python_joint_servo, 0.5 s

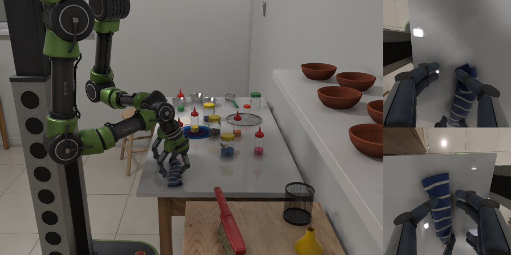R joints -35 -15 118 -15 -77 -150, 335 -59 31, -19 -2 -98, -98 -8 19, 31, tips 0 -25 146, 12 23 147, -12 23 147. L joints -39 -24 122 -21 -76 -136, 293 81 23, -16 -1 -99, 98 8 -16, 31, tips 0 24 145, 12 -23 147, -12 -24 147. Torso joints 618. Base. Camera 507 -1347 728, -7 93 -37, 100 7 -1
right.servo_j([-0.618, -0.270, 2.055, -0.261, -1.349, -2.610])
right.gripper.move(0.031)
right.move_thumb(0.000, -0.025, 0.146)
right.move_index(0.012, 0.023, 0.147)
right.move_middle(-0.012, 0.023, 0.147)
left.servo_j([-0.679, -0.412, 2.132, -0.373, -1.327, -2.367])
left.gripper.move(0.031)
left.move_thumb(0.000, 0.024, 0.145)
left.move_index(0.012, -0.023, 0.147)
left.move_middle(-0.012, -0.024, 0.147)
torso.move(0.618)
base.move(0.000, 0.000, 0.000)

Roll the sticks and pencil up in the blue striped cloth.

right.servo_j([-0.635, -0.261, 2.049, -0.267, -1.355, -2.594])
right.move_thumb(0.000, -0.024, 0.146)
right.move_middle(-0.012, 0.024, 0.147)
left.servo_j([-0.678, -0.412, 2.131, -0.373, -1.326, -2.368])
left.gripper.move(0.032)
left.move_thumb(0.000, 0.025, 0.146)
